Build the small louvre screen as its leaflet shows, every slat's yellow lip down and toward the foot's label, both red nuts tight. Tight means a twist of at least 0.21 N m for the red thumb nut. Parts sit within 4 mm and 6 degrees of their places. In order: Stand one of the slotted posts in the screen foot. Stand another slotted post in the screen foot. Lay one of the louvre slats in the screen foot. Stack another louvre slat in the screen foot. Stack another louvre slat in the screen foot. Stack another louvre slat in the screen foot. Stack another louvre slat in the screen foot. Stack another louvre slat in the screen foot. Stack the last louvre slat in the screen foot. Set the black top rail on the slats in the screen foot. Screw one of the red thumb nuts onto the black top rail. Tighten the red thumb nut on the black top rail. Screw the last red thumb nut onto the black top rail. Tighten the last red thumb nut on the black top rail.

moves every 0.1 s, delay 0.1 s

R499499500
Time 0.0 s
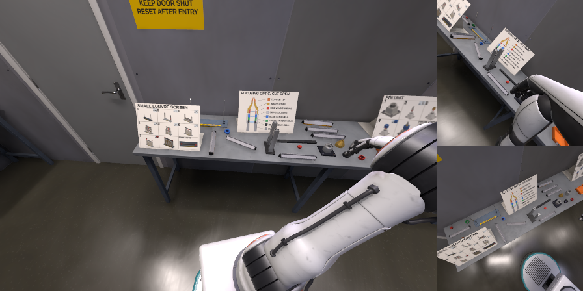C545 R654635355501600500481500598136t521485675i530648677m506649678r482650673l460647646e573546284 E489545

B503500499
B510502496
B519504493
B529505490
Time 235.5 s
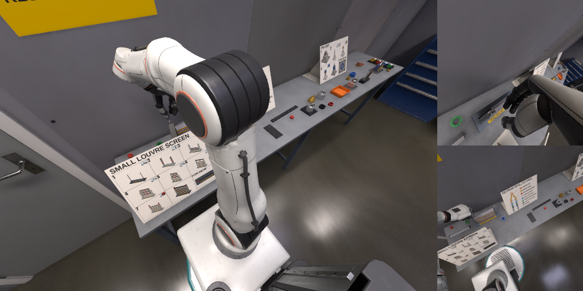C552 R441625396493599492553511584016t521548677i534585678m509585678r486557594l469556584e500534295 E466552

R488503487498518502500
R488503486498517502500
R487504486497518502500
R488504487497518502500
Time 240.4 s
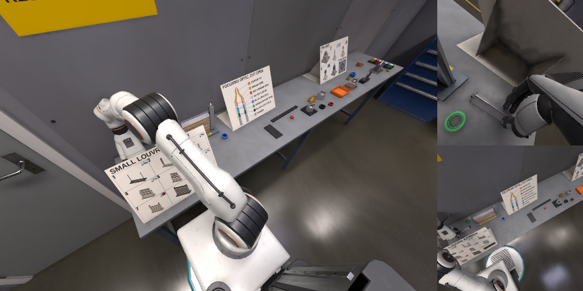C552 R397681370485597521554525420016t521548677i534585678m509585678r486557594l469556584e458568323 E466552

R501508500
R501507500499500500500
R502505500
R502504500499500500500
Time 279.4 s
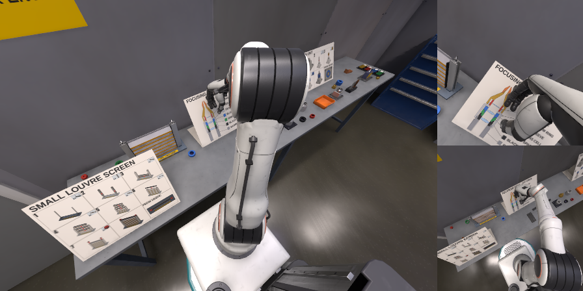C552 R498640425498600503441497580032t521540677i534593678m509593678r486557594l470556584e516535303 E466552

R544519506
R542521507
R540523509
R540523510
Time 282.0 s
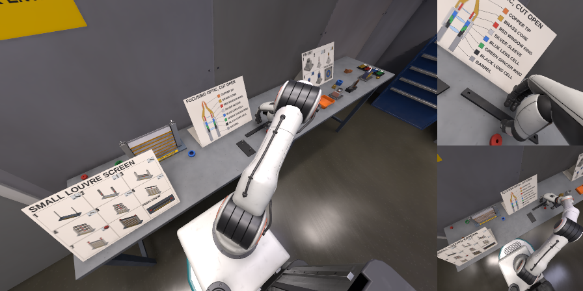C552 R571685443498600504441496581032t521540677i534593678m509593678r486557594l470556584e551569340 E466552

hold
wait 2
R500501499
R500503499
R500505499
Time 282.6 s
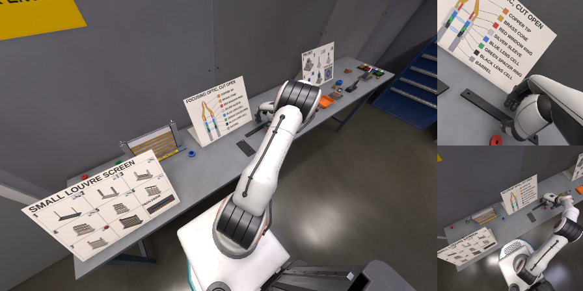C552 R571685443498600504441496581032t521540677i534593678m509593678r486557594l470556584e551569340 E466552

R500506498
R500507498
R500507498
R500506499
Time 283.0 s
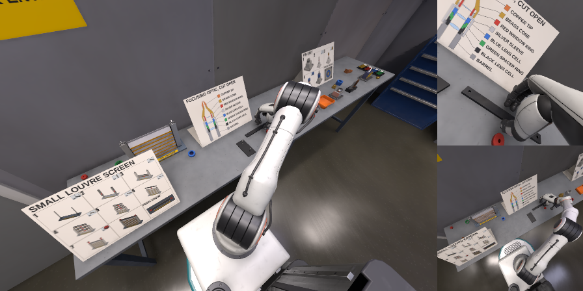C552 R571688443498600504441496581032t521540677i534593678m509593678r486557594l470556584e552571341 E466552

R499503499
R499502498
hold
hold
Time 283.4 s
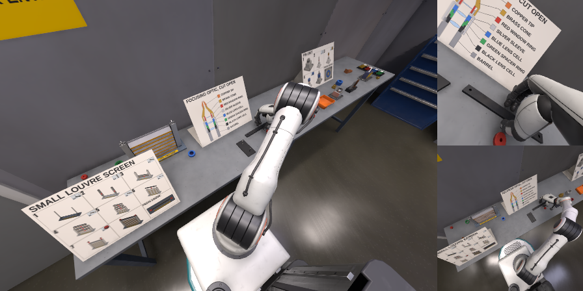C552 R571690443499600503441496581032t521540677i534593678m509593678r486557594l470556584e552571342 E466552

hold
R499501499t500505500i500495500m500495500
R499500499
Rt500505500i500495500m500495500
Rt500505500i500495500m500495500
Rt500505500i500495500m500495500
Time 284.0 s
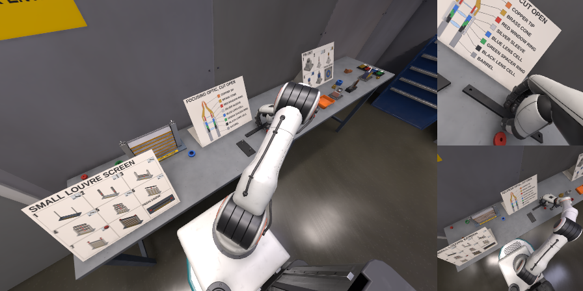C552 R571690442499600503441496581023t521544677i534588678m509588678r486557594l470556584e552571342 E466552

Rt500501500i500499500m500499500
Rt501507498i499498499m500497498r500500499l500500499
Rr500501497l500500497
Rt501509498i499496499m500495499r500501496
Rl500500497
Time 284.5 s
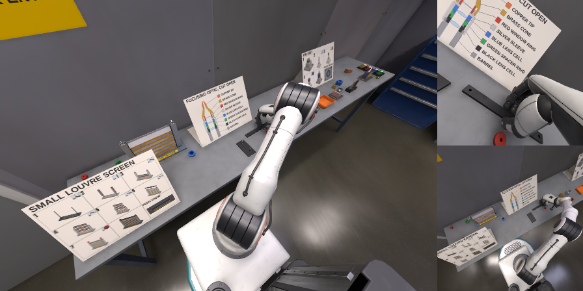C552 R571690442498600503441496581019t521546677i534586678m509586678r486557592l470556583e552571342 E466552

Rm500496499r499500498
hold
R499500498
R499499498
R498498499
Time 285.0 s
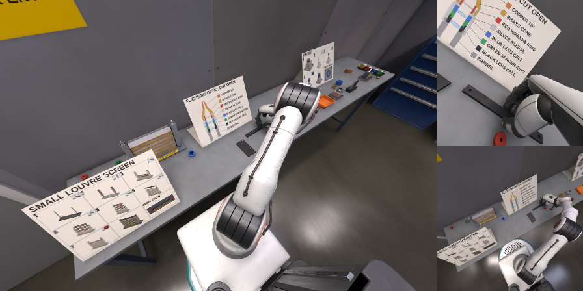C552 R571690442498600504441496581018t521546677i533585678m509585678r486557589l469556580e552571341 E466552

R498497499
R498496499
R499496499
R499496499i500498500m500498499r500501499
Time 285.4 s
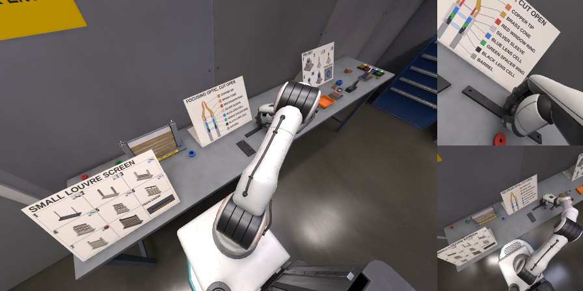C552 R571688442498600504441496581009t522552676i533582677m509582677r486557589l469556580e552570341 E466552

R500496499t500503499m500498499
R500496499t500503499i500498499m500497499r500501498l501501499
Rt500504499i500497499l501501498
Rt499496502i501500501m500501502r500499506l501499505
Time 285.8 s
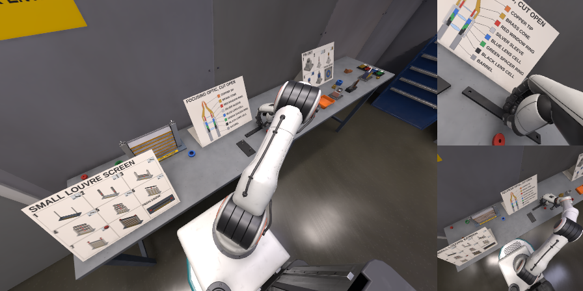C552 R571687442498600504441496581003t522556675i533580677m509580676r486558588l470557580e552570341 E466552

Rt499498502i501499501m500498501
Rt499499502i500498501m500497501
Rt500504500i500496500m500495500l500500501
Rt500505500i500495500m500495500
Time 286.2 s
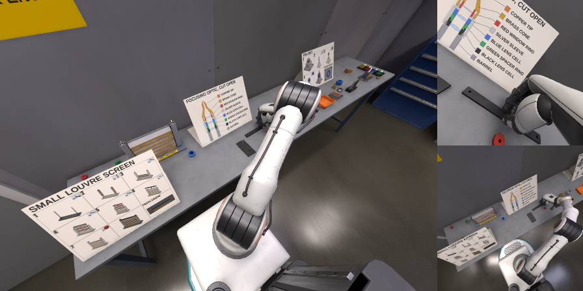C552 R571687442498600504441496581003t521554677i534578678m509578678r486557594l470555585e552570341 E466552

Ri500497500m500499500
Rt501509497i499496498m500496498r500500498l501501498
R500497499t501517494i498492497m499492496r500500496l501501496
R500494499t502520492i498490496m499490495r500500496
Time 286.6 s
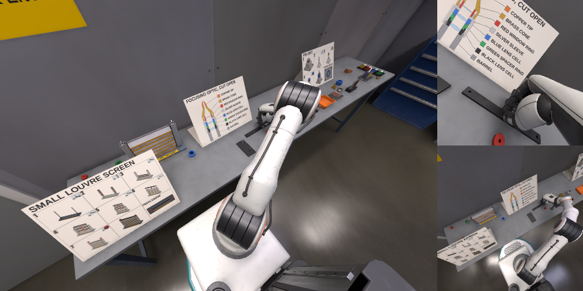C552 R571687442498600504441496581000t522560676i533574677m509574677r486557593l470556584e552570341 E466552

R501490499499500499500t501511496i499494498m499494497r500500496l501501496
R501487500498500499500t500503499i499499500m500499500r500500496l501501496
R501485500498500499500t500499500i500501500m500500501r500501496
R501487500499500499500r500501496l500501497
